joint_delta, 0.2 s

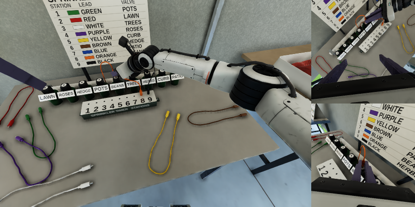R joints 80 0 -90 57 78 -30 4, 650 195 132, 46 68 -57, 83 -56 0, 12. L joints 152 78 -128 111 107 -88 6, 426 368 279, 31 -15 -94, -43 -90 0, 128. Torso joints 334. Base. Head 0 50. Camera 145 -1 499, 65 0 -76, 0 -100 0

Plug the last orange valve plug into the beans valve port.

R498491498486512482489489 L498497500496502501498500 T499 B500500500 E501500
